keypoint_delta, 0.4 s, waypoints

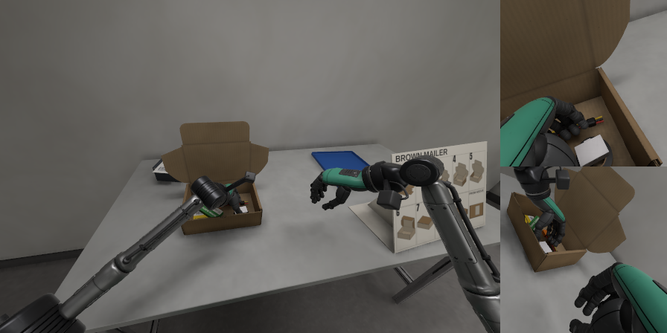R 207 341 331, -13 98 12, -70 -17 69, 13, tips 15 31 124, 21 61 125, 4 58 126, -12 55 121, -28 60 109. L -26 445 399, 38 92 6, 23 -3 -97, 54, tips 15 -12 124, 21 -81 126, 4 -81 126, -12 -80 122, -27 -82 109. Base. Head -10 26. Camera 1294, 1 56 83, 100 -3 0

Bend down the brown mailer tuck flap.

R500500499490497510509502492t500508500i500492500m500493500r500495500l501493500 L500500500501500496499500504t500500500i500500500m500500500r500498500l500498500 B500500500
